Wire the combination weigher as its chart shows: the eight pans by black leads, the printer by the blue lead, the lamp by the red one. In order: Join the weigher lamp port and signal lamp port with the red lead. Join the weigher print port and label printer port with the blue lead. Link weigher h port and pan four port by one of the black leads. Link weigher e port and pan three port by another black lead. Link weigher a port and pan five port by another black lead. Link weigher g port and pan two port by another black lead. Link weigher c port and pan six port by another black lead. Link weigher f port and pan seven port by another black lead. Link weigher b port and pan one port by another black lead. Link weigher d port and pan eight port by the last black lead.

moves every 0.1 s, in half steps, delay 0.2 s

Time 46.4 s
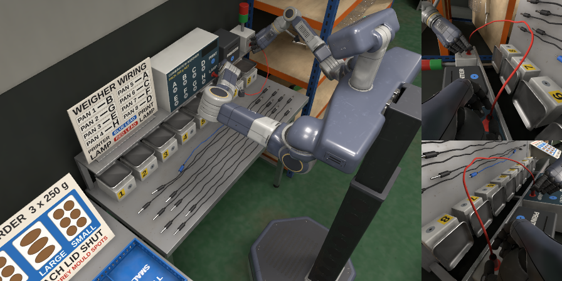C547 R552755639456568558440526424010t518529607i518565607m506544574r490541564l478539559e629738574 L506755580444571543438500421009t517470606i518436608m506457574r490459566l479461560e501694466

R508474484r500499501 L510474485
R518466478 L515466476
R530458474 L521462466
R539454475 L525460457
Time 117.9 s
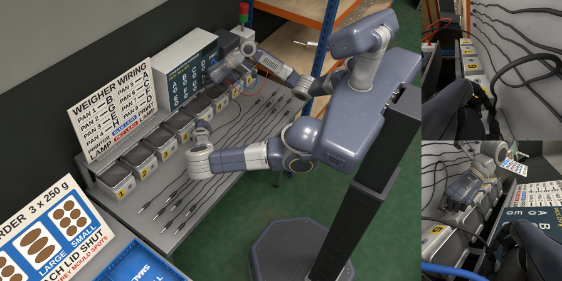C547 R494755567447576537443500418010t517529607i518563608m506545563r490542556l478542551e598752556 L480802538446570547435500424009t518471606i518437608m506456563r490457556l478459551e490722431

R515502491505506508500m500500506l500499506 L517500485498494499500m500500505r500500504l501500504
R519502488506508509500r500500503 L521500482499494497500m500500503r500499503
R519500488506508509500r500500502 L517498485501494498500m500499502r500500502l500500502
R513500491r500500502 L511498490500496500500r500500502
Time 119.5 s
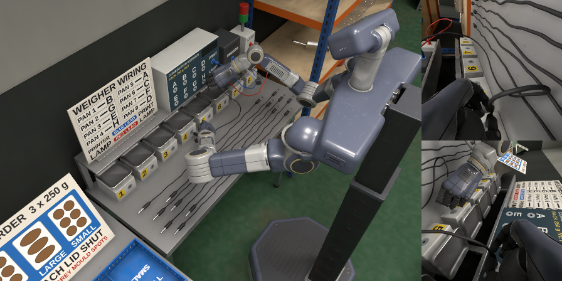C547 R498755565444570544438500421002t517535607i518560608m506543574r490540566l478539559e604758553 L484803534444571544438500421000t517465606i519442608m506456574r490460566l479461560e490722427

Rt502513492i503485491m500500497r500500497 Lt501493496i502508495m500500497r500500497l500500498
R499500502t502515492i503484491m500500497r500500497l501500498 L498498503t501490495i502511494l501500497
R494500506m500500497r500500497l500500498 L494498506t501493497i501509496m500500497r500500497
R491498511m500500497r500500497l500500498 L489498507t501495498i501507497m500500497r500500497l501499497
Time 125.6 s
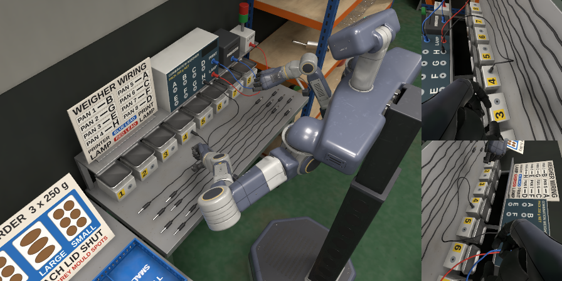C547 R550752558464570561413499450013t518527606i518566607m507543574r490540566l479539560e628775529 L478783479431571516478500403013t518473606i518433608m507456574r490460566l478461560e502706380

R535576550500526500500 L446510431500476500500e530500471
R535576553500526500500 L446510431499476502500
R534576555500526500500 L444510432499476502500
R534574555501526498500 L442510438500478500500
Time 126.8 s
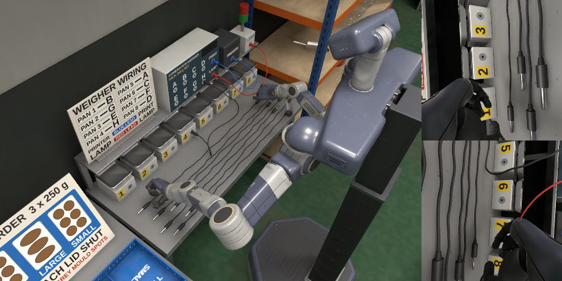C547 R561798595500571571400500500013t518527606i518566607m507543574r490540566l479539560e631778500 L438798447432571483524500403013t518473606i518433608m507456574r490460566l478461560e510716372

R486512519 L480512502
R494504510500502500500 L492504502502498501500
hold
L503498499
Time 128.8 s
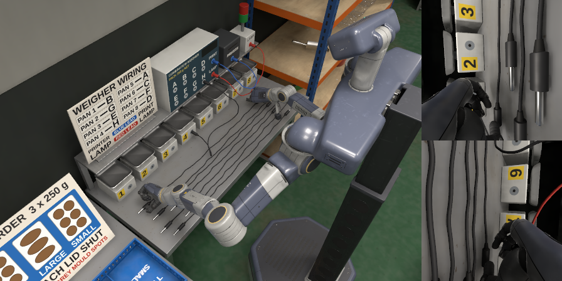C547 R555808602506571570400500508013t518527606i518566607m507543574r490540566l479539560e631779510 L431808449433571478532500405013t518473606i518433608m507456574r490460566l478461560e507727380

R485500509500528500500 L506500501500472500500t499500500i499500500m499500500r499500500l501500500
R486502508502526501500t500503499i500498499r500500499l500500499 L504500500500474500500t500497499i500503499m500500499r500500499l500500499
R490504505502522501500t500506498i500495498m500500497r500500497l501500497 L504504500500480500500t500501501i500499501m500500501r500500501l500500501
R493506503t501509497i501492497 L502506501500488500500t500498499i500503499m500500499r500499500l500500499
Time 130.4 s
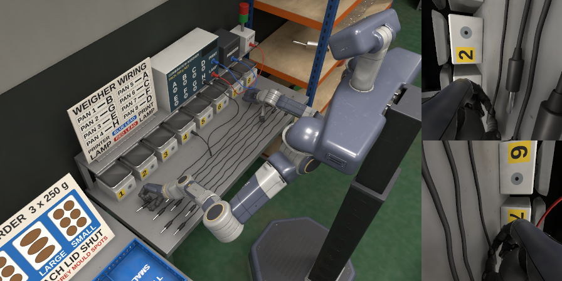C547 R551810605524570567406499535003t517534607i518560608m506543574r490540566l479539559e627778519 L432810449441571461556501417003t517466607i518440608m506457574r490460566l478461560e506733386

R506466494t501512494i502489494m500500497r500500497l501500497 L508466498t502491495i502509496m500500497r500500497l501500497e493472493
R506468494t501507497i501493497m500500497l501500497 L510470499t501495497i501504498m500500497r500500497
R503478495m500500497r500500497l501500497 L507478500t500495497m500500497r500500497l501500498
Rt501508496m500500497r500500497 L503486499m500500497r500500497l501500498
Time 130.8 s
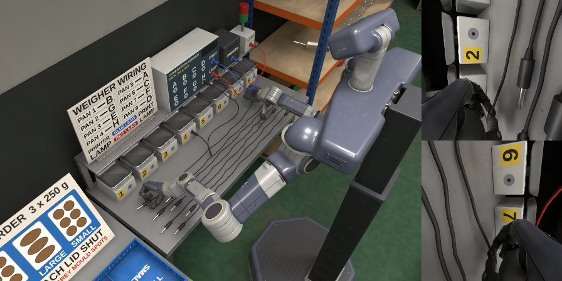C547 R552805603524570567406500535002t517533606i518558608m506543572r490540564l479539557e628778519 L433806448442571461556500417002t518466606i519441607m506457571r490460563l479461557e505730384

Rm500500497r500500497l500500498 L503494499t500493497i500506498m500500497r500500497l500500498
R503498499m500500497r500500497l500500498
R503498499 Li501506498m500500497r500499497l500500498
Rm500500497r500501497l500501498
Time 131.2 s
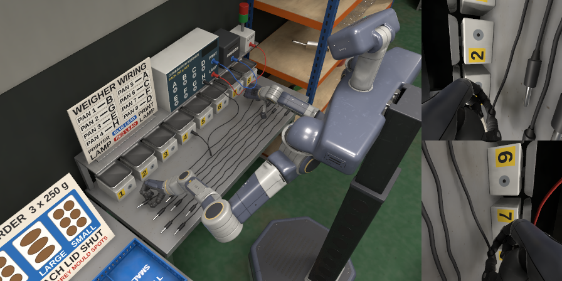C547 R552803603524570567406500534002t518533607i518558608m506543568r490540560l479539554e628778519 L434803448442571461556500417002t517466606i518441607m506457567r490460560l479461554e505728383

R502500497
R505494489499496502500 L507496500500502500500m500499498r499499499l500499499
R508488476500492500500m500501498r499501499l500501499 L514494500500506500500
R513480456500486500500 L524486499500512500500
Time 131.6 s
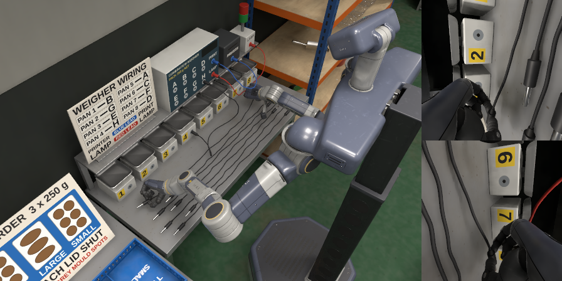C547 R552803602524571567406500534002t518534607i518558608m506543565r491541557l479540552e628778519 L434803448442571461556500417002t517466606i518441607m506457565r490459557l479461553e505728383

R518474438500480500500 L533482500500518500500m500499499r500499499l500499499
R522466424500474500500m500501499r500502499l500501499 L540478499500522500500
R523464415500472500500t501509496i502492496 L545474500500524500500
R520464411500470500500t501510495i502490495 L548474499500526500500
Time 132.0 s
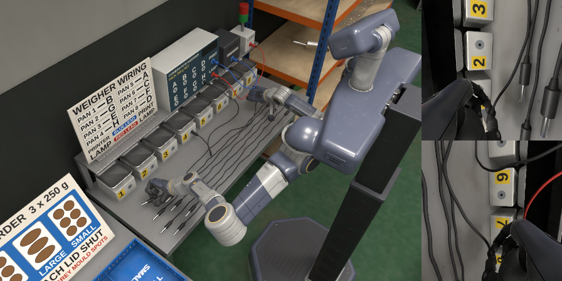C547 R554798592515571569402500522003t518533607i518558608m506544563r490541557l478541551e631779508 L439801448438571467546500411003t517466606i518441607m506455563r490458557l478459552e507725379

R515464412498470499500t501512494i502489494 L547474501500526500500
R500464417498472499500t501513493i502488493 L546478505498526499500r500499499l500499500
R483464421500472500500t502515492i503486492 L545482511498526499500
R468464423500472500500t502516491i502485491 L539488520501526498500
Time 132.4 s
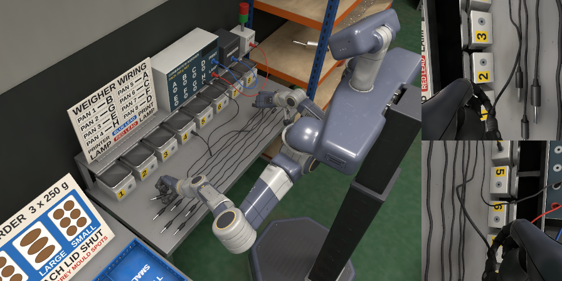C547 R557790572499571571400500499003t517534607i519558608m506545563r490543556l478542551e635776488 L449795449432571480528500404003t517466606i518441607m506455562r490458556l478459551e512719371

R457462426498474499500 L537492528501526498500
R450460429498476499500t502514492i503487492 L534496533500526500500
R449460428498476499500t501512493i501489493 L532500539500526500500
R447460429499474502500t501508496i501492496 L530502542500526500500
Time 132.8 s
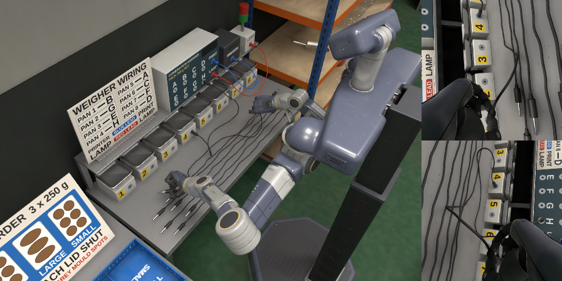C547 R548782555485571569402500479003t517534607i520558608m506545563r490543556l478542551e638775487 L457793454430571494508500400003t517466606i518441607m506455562r490457556l478458551e514715368

R445460433499474502500 L528502541500526500500
R447462434500474500500i501493496 L528502541501526498500
R448462432500476500500i501492495 L528502541501526498500
R449462430497476501500i501493496e442492612 L528502541500526500500
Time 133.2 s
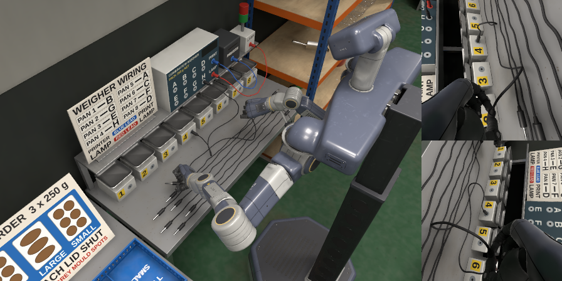C547 R535773539472571565408500460003t517533607i519558608m506545563r490543556l478542551e635778501 L463794464431572508488500401003t517466606i518441607m506455562r490457556l478458551e512714370

R450462429497474501500 L527502540500526500500
R451462431498474499500t501510495i502491495 L528500541500526500500
R447460429500474500500t501508496i501492496 L529498540500526500500
R446462431499474502500t501510495i501491495 L529498540500526500500
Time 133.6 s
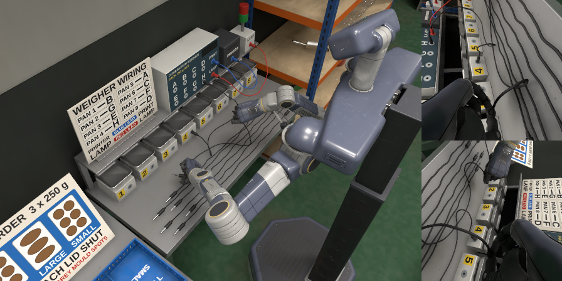C547 R523765524461571558417500444003t517533607i518558608m506545563r490543556l478542551e622776524 L469794474434572522469500405003t517466606i518441607m506455562r490457556l478458551e508714375

R448464437499476502500t501509495i501492495 L527500540501526498500
R443470459499478502500t501510495i502491495 L523502543501526498500
R437476487497480501500t501512494i502489494 L516506546500524500500
R431484516499484502500t502514493i503488493 L506512551500522500500
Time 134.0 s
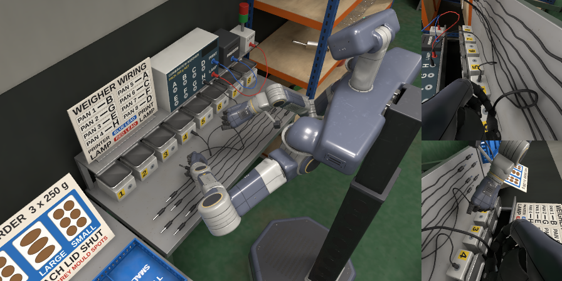C547 R510757509451571550429501430003t517533607i518558608m506545563r490543556l478542551e603768536 L475795483440572534450500413003t517466606i518441607m506455562r490457556l478458551e503713380

R427492537499486502500t502515492i503486492 L498516556500520500500
R423496548499488502500t502516491i502485490 L489518555500516500500
R420496556499490502500 L480518554500514500500
R427498556499490502500t504515491 L476516546500510500500
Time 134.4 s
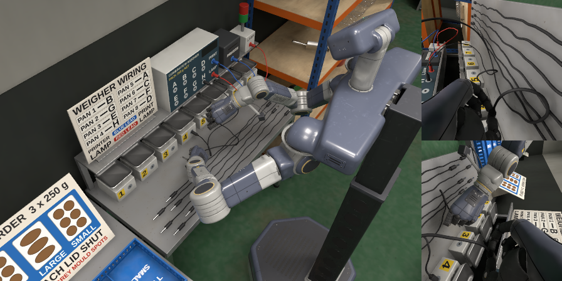C547 R494754512445571544438500422002t516535606i521558609m506545563r490543556l478542551e592760542 L475798495447572544437500422003t517466606i518441607m506455562r490457556l478458551e497714390

R438502551499492502500 L474512538500506500500
R451504540 L477508528500504500500e494520532
R464504532501498503500 L482504522e497518524
R476502523t502515492i503487492 L489502514502500501500e498508515
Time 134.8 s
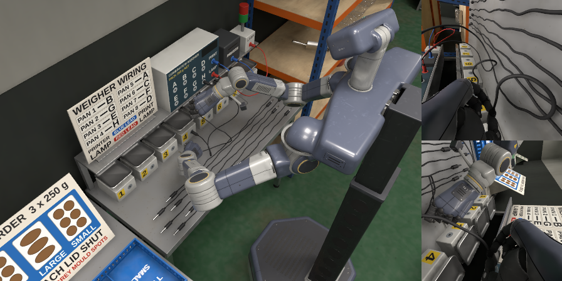C547 R478754523443572540443500418003t518533607i518558608m506545563r490543556l478542551e585752546 L469802505450573547432500427003t517466606i518441607m506455562r490457556l478458551e493718401

R486502515t501516491i503486491 L493500507e498504511
Rt501512493i502490494 Le499500506
Rt500508495i501493496 L502498501
hold
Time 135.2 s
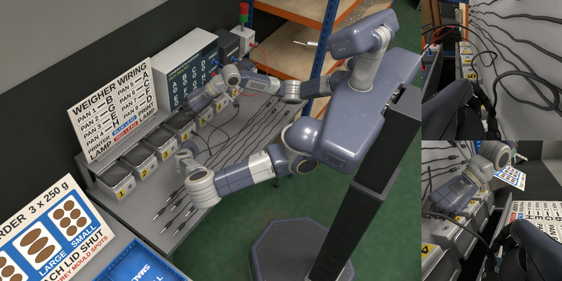C547 R472755527442571540443500418003t518533607i518558608m506545563r490543556l478542551e583749546 L466802508450572547432500427003t517466606i518441607m506455562r490457556l478458551e492720405

hold
hold
hold
R503498502
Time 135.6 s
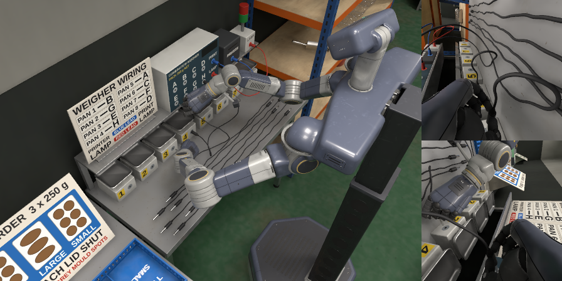C547 R473755527442571540443500418003t518533607i518558608m506545563r490543556l478542551e583749546 L466802508450572548432500427003t517466606i518441607m506455562r490457556l478458551e492720405

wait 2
R504498500
hold
L502498501
R499498502497500493500 L501496503500498500500
R495496504493500489500 L497496505500494500500
R493494507490500489500 L494496506498494499500
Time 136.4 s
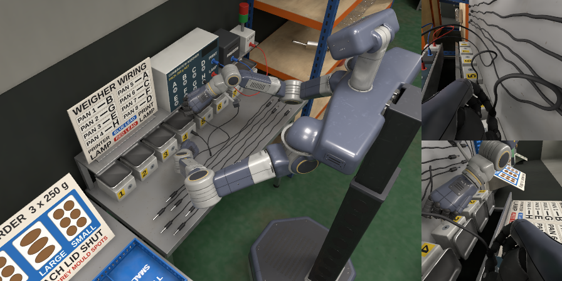C547 R473755527443572539443500418003t518533607i518558608m506545563r490543556l478542551e583749546 L466802508450572547432500427003t517466606i518441607m506455562r490457556l478458551e492720405

R493494507492500490500 L493498507497496501500
R496496507 L493498507499498502500
R496498507 L496498507
R495498508501500503500 L496498507
